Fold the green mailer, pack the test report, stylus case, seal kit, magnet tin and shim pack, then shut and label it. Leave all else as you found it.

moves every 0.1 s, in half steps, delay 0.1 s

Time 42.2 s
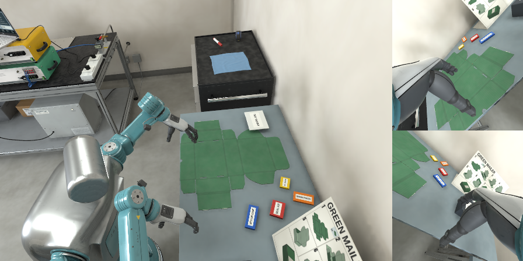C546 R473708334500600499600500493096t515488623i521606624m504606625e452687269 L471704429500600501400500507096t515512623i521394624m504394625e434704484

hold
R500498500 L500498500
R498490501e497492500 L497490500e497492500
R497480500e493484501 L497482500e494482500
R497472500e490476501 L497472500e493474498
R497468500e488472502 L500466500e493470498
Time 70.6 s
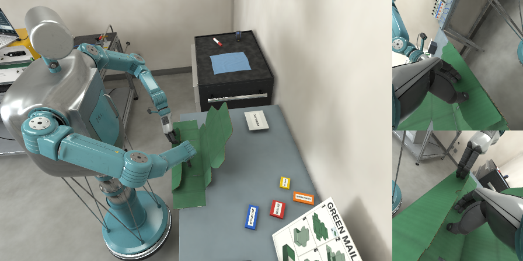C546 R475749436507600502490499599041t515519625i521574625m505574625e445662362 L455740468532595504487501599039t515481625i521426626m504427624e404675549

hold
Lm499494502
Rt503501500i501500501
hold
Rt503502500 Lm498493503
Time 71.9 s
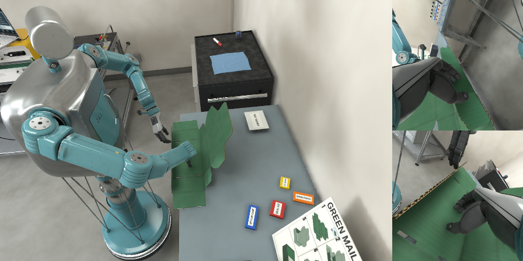C546 R475748436507600502490499599040t515519625i522574626m505574625e445663361 L442739469545589506487500599043t515481625i521426626m503420627e394677553

Ri499500500 L438524545499500514500m501505499
R494530492t502503500 L467514536m501505499
L490506513498500507500m500503499
L500502500500500503500
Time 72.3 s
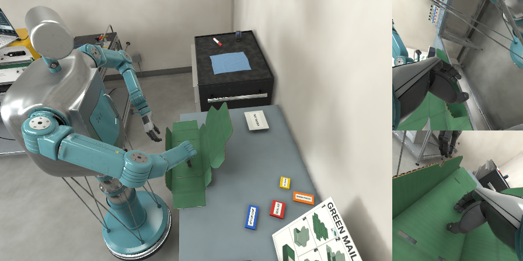C546 R475748436507600502489499599040t515519625i521574626m505574625e445662362 L431742475542591505487500599041t515481625i521426626m504425626e383673558

L503502500
hold
Rt503502499 L502502506500500503500t500502500i500498500m500498500
L507504536499500514500t500508500i500492500m500492500
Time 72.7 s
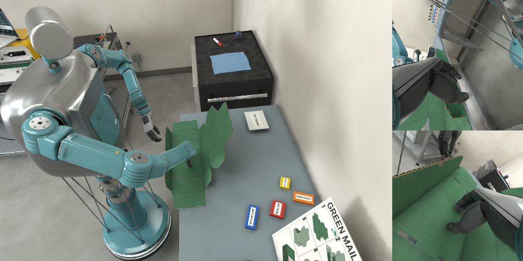C546 R475749435507600502489499599040t515519625i521575626m505574625e445662362 L431743475541591505487500599041t515481625i521425626m504425625e383673558

R494528492 L513506571496500527500t500513500i500487500m500487500
L517508588496500532500t500517500i500484500m500484500
L519508584496500532500t500518500i500483500m500483500e534430521
L521510574496498532500t500518499i500486500m500483500e528454511
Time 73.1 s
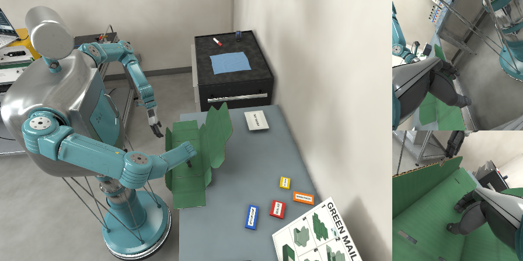C546 R475749435507600503489498599041t515519624i521575625m505574625e444663361 L432744492521598503488500599078t515500625i521406626m504407626e389659565

Ri501500500 L528508555496498529500t500513498i500490499m500487500
L536506530497500524500i500493498m500493499
Rt503503501 L554504512497500518500
Rt503503501i500499500 L574504500498500513500
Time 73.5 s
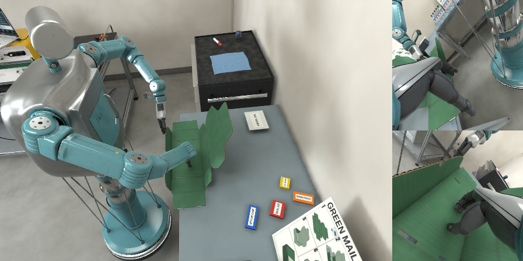C546 R475749435507600502489498599041t515519624i521575625m505574625e445663361 L438745499505600501487500599096t515512623i521396625m504394625e393657564

L581502487499500508500m500499500
L575500471
Ri500498500 L563498454
L547500441
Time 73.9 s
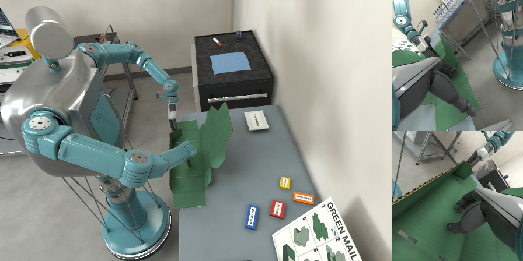C546 R475749435507600501489499599040t515520624i521575625m505574625e445662362 L454745494500600500487500599096t515513623i521397625m505394625e406663556

L527502433e542512467
L506502430e532506473
L492502441e520508480
L490502461e509504489
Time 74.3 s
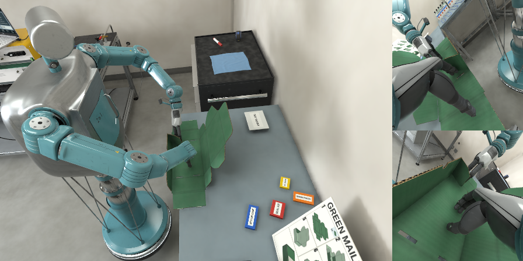C546 R475749435507600501489499599040t515520624i521575625m505574625e445662362 L457745482500600500487500599096t515513623i521398625m504394625e412665551

Ri500497500 Li501495498
Ri500497501 L504502502
Rt504502500 L509502526i501494498
L511504556i501494498
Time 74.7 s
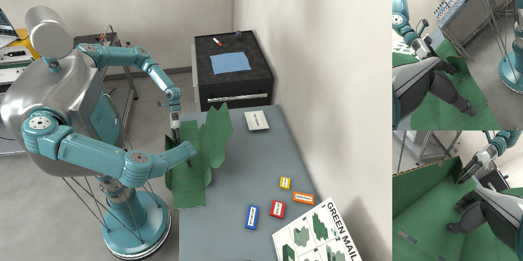C546 R475749436507600502489499599040t515519625i521574625m505574625e445662362 L456745479500600500487500599096t515513623i521397625m504393625e413665549

L502504577i501494498
L492502586
L500502589500494500500i500501500
L527500593500484500500i499503501
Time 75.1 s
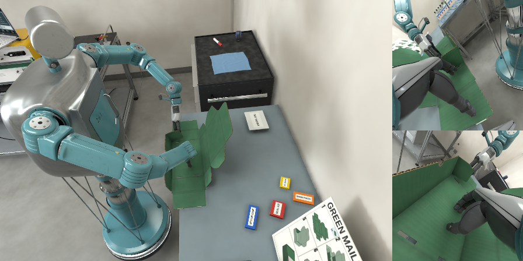C546 R475749436507600502489498599040t515519624i521574626m505574625e445663361 L456746495500600500486500599096t515513623i522391623m504393625e407664554

L557500580500474500500
L579500553500468500500e522500489
Ri501498499 L597500528501466502500
L614500513501466502500
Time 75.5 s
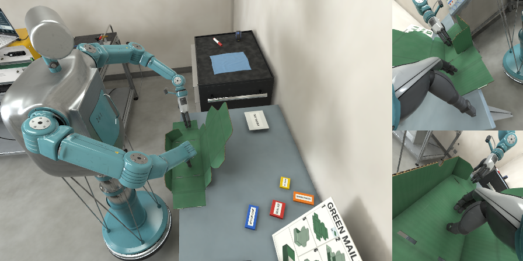C546 R475749436507600503489498599040t515519624i521574626m505574625e445663361 L468746510500600500468500595096t515512623i521394624m504393625e406663556

L607500499502470499500
L582502483502480499500
Ri500497500 L549500469502494499500
L515500456502508499500
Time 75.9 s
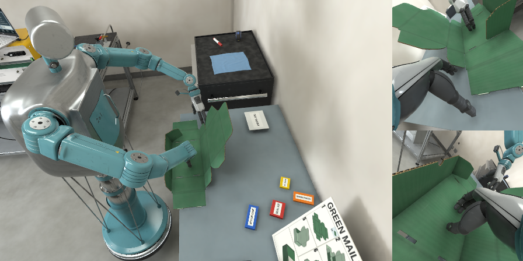C546 R476749435507600502490499599040t516519624i522575625m505574625e445662362 L488745507500600500452500587096t515512623i521394624m504393625e419666544

Ri499497500 L480498454502522499500e504494499
L445496463500540500500e492492515
L435496463500544500500i501500500e489494515
Rt503503501 L449498452500538500500
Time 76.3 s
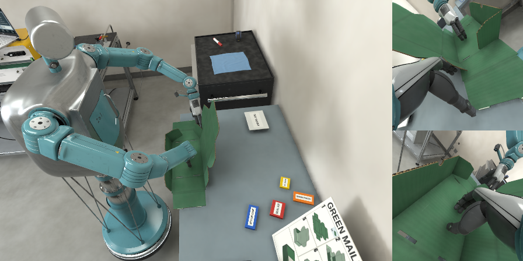C546 R475749436507600502489499599040t515519624i521575625m505574625e445662362 L481744500501600500470500595096t515512623i520394624m504393625e419665545

Ri500497501 L471496438500526500500
L486498428498516501500
L504500431498508501500m501499500
L522500442
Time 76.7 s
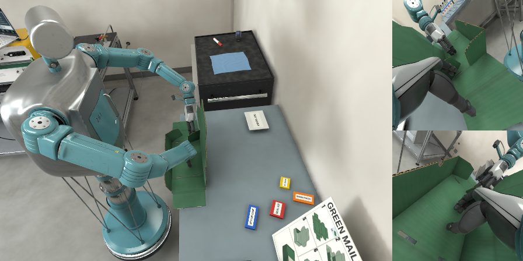C546 R475748436507600502489499599040t515519625i521574626m505574625e445662362 L475744487501600500486500599096t515512623i521394624m504395626e419666544

Rt503503500 L519500479
L494500526
Rt503502499i500497499 L481500564m500498499
L488500578e474486538
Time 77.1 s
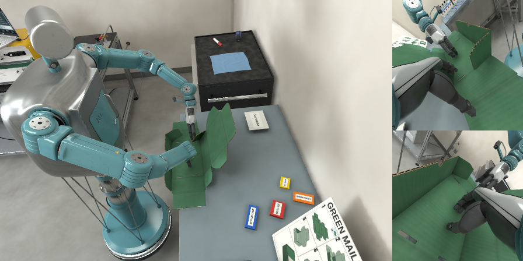C546 R475748435507600502489499599040t515520625i521574626m505574625e445662362 L475744486501600500487500599096t515513623i521394624m505394625e421667541

L495500583m499500500
L489500588
Rt504503500 L484502571
Ri500497500 L491502536
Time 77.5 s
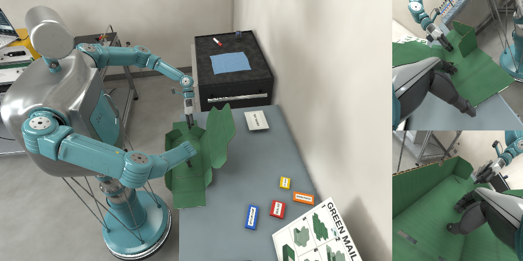C546 R475749436507600502489499599040t515519624i521574625m505574625e445662361 L473743504501600500486500599096t515513623i521394624m504393625e415664549

hold
Rt504504500
hold
R496506495497504500500t504496501i500504501m500507500 L481498508504500492500
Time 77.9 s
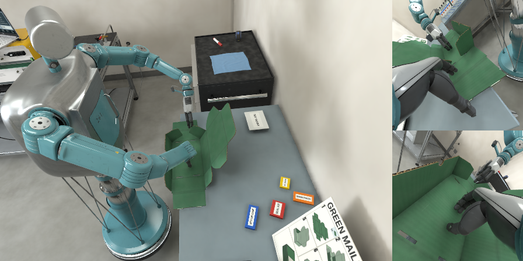C546 R475749436507600502489499599040t515519624i521574625m505574625e445663361 L472743506501600500487500599096t515513623i521394624m504393625e413664550

R498470501498510501500t504489501i500512501m500512500 L439494523505500475500
R501438507497518500500t501481500i501520500m500516500e526424494 L408488531506502464500
R494426505493528501500t498481500i500520499m500517500e535386510 L403484519509506458500
R485442495487534503500t497483499i500514500m500517500e532372531 L419484503515508459500
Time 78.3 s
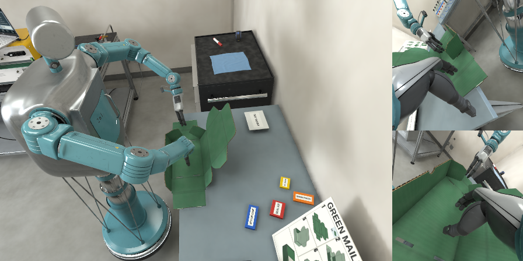C546 R475739436507600498502502600076t518502625i521594626m504591626e449648361 L457741511524597505488498599096t515513623i521394624m504393625e395656564

R482462489485532504500t498486498i500512498m500515499e522390547 L444486493517512467500
R481476490487530506500e509420535 L461490488519514476500
R479480491487528506500i500503499m500504500e501466504 L467494489522514479500
R478480493487530506500e497502479 L467494489523514478500
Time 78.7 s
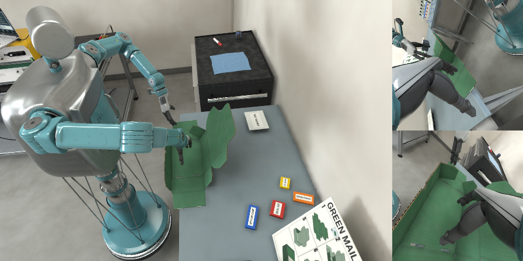C546 R471732434503599488521511597096t516489623i521602625m504606625e452632367 L449739510542590514494487599096t515513623i521394624m504393625e387652567

R475482492484540506500e497522471 L464492489528518471500e463510503
R472482492482548507500e498518486 L461492488530520464500e453518500
R473488496482548507500 L465504496522518461500e450518500
R476496502487544509500 L473516505512516461500e450516500
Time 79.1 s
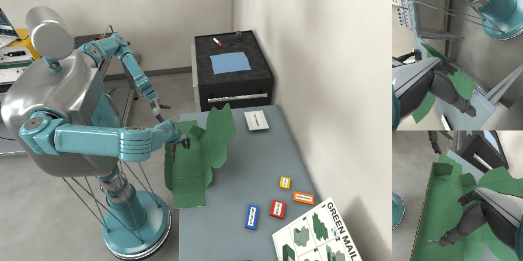C546 R465728431492597476551525583096t516488623i521606624m504606625e451634364 L441737508566572523502468595096t515513623i521394624m504393625e377654568

R478500505489540509500 L475524508503514463500
R482502507491534508500 L480530507501512470500
R487502509494526505500 L487536506501510476500
R488502510497522505500 L490538506500508479500
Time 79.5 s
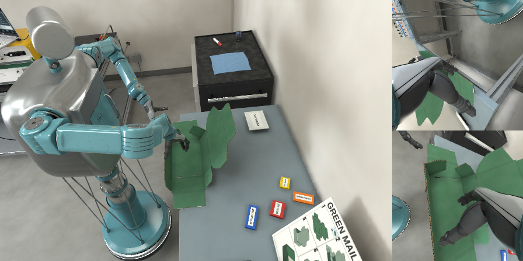C546 R461728432481595474567532567096t516488623i521606624m504606625e452635367 L438741509580557518503466594096t515513623i521394624m504393625e370657567

R489502509497522505500 L493538504497508479500
R489504509497522505500e499520508 L496536498497510479500
R489504509497522505500e498526507 L493538504499508480500
R486504514495530507500e499526517 L487532516502502487500
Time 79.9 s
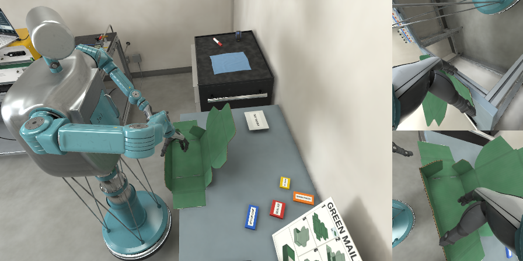C546 R458729435473593475576536555096t516488623i521606624m504606625e452638369 L437749509589544511504468595096t515513623i521394624m504393625e356669561

R480506522492542509500 L486518517
R484516521494536508500
R493528514497522505500
R501546504
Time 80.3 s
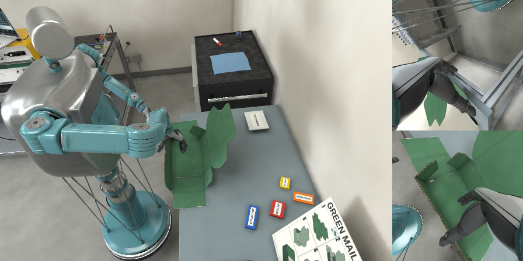C546 R454731439462590479584543533096t516488623i521606624m504606625e452643374 L435752512591541512503467594096t515513623i521394624m504393625e342678549

R506562500e488556508
R507562502500500500500e485558504
R507552502 L501500502
R504530502
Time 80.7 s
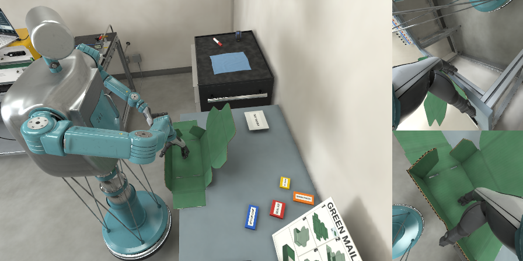C546 R455742439461590480585544531096t516488623i521606624m504605625e450653376 L435752511591541512503467594096t515513623i521394624m504393625e342678549

Rm500504500
R497518497m501506500
Ri500502499m501507499
Rt500505502m501509500
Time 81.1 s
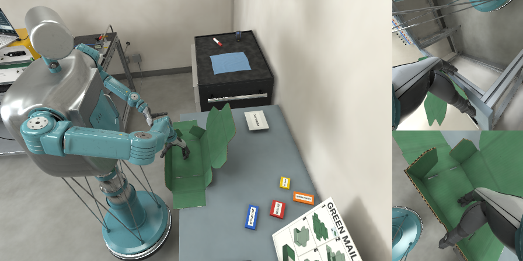C546 R456743440463591481586541531096t515485622i521603625m503601626e449655377 L435752512591541512503467594096t515513623i521394624m504393625e342678549

Rt503521503
R496516495
hold
Rm501508499
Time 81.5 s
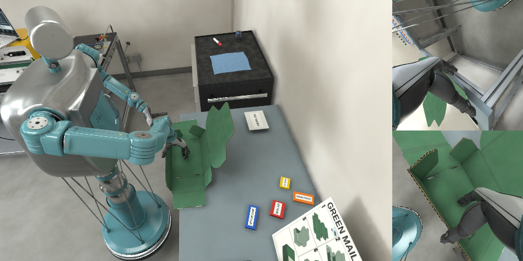C546 R456743440463591481586541531086t517500624i521603625m504601626e449655377 L435752512591541512503467594096t515513623i521394624m504393625e342678549

Rt502508500
Rt502509499
Rt501509499
hold
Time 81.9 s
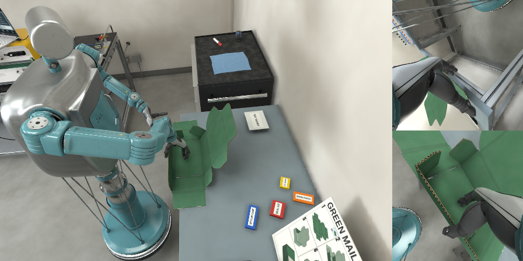C546 R456743440464591481586540531077t519509624i521602625m504600625e449655377 L435752512591541512503467594096t515513623i521394624m504393625e342678549

hold
hold
R497514497498500513500 L525520502500502494500
R499512496497500518500 L549534503501504492500
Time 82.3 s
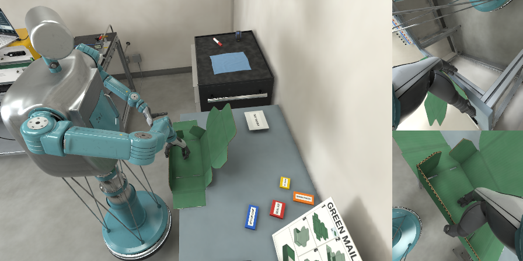C546 R456743440464591481586541531075t519512623i521603625m504600625e449655377 L436752512591540512503467594096t515513623i521394624m504393625e342678549

R500510497495498522500 L565526502499504493500e532554460
R500510497495498522500i500501500 L568506505
R497512497497500518500 L549482508497500500500
R496514495497500515500 L525460508493498501500
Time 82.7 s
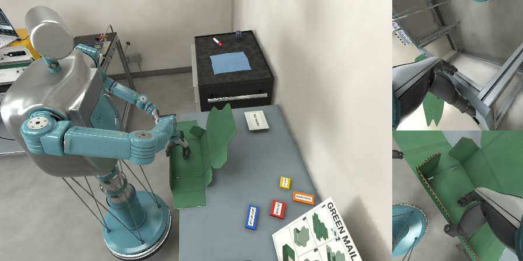C546 R457742440455587480582549531075t519512623i520603625m503601625e449655378 L449755512593536509503467594096t515513623i521394624m504393625e348688542

L507438502481498503500
L503424495471496506500
L503424479458492509500m499501500
L505432459451490513500
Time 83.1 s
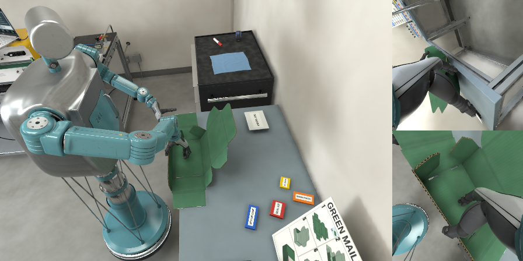C546 R457742440454587481581550531081t520508623i520605625m503603625e449655378 L450741511591541505501486599096t515513623i521394624m505394625e349680551

L505446441453490519500
L507458434460492524500m498500500
L509472445472496526500
L509482464485500523500m499499500
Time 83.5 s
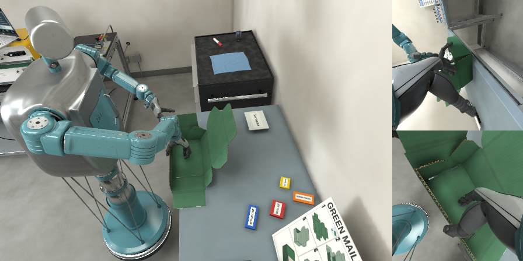C546 R457742440453586481581550531078t520510623i520604625m504602625e449655378 L450732499584554498495513599096t515513623i521394624m504395625e353676555

L508486475493500519500
L506488476494500521500m500498500
L506490479494500521500
L504494492497500515500m500498499
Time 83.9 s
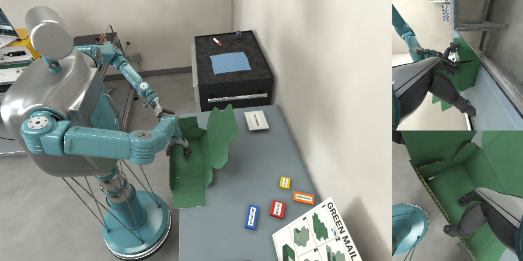C546 R457742440453586481581551531077t520511623i520604625m504602625e449655378 L451729493574567494491518598096t515513623i521394624m504394626e374663565

Lm500498499
hold
hold
Lm501498500
hold
